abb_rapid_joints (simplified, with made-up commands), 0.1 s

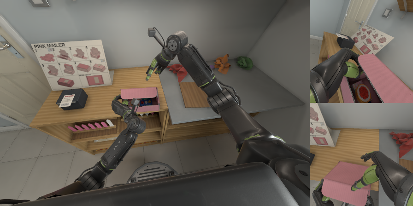R joints 64 20 -40 87 58 -92 71, 562 -41 192, -23 60 -77, 91 -14 -38, 96, tips 15 -9 124, 24 103 125, 6 102 126, -10 41 66, -22 39 60. L joints 12 7 -44 110 -63 -83 134, 511 116 93, 93 -10 -35, -18 -97 -18, 0, tips 16 -41 123, 23 -54 125, 9 -52 124, -10 -43 56, -22 -42 51. Torso joints 360. Base. Head -8 52. Camera 96 -11 542, 61 -9 -79, -14 -99 0
T_ROB_R: MoveAbsJ [63.6,20.1,-39.6,86.8,58.1,-92.1,71.2], v10, fine, tool0;
T_ROB_R: g_MoveTo 96.0;
T_ROB_R: Set_thumb [14.7,-8.9,124.0];
T_ROB_R: Set_index [23.9,103.1,125.1];
T_ROB_R: Set_middle [6.0,102.2,125.7];
T_ROB_R: Set_ring [-9.7,40.5,65.8];
T_ROB_R: Set_little [-21.7,39.3,59.6];
T_ROB_L: MoveAbsJ [11.6,6.8,-43.8,109.9,-62.7,-83.5,134.1], v10, fine, tool0;
T_ROB_L: g_MoveTo 0.0;
T_ROB_L: Set_thumb [16.5,-40.5,123.3];
T_ROB_L: Set_index [22.6,-54.0,124.7];
T_ROB_L: Set_middle [8.7,-51.5,124.3];
T_ROB_L: Set_ring [-9.9,-43.4,55.6];
T_ROB_L: Set_little [-22.0,-42.2,51.0];
Set_torso [360.5];
Set_base [0.0,0.0,0.0];
Set_head [-8.1,51.9];

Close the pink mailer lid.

T_ROB_R: MoveAbsJ [68.7,13.4,-42.0,72.9,61.5,-94.2,63.7], v600, fine, tool0;
T_ROB_R: Set_thumb [14.8,-11.9,123.3];
T_ROB_R: Set_index [23.9,106.0,124.3];
T_ROB_R: Set_middle [6.6,106.6,125.7];
T_ROB_R: Set_ring [-9.7,40.4,65.5];
T_ROB_R: Set_little [-21.3,39.2,59.0];
T_ROB_L: MoveAbsJ [11.6,6.8,-43.8,109.7,-62.3,-83.4,133.9], v20, fine, tool0;
T_ROB_L: Set_thumb [9.6,-65.6,110.6];
T_ROB_L: Set_index [20.4,-41.4,119.2];
T_ROB_L: Set_middle [4.7,-38.8,116.8];
T_ROB_L: Set_ring [-10.3,-42.8,55.6];
T_ROB_L: Set_little [-21.3,-41.3,50.8];
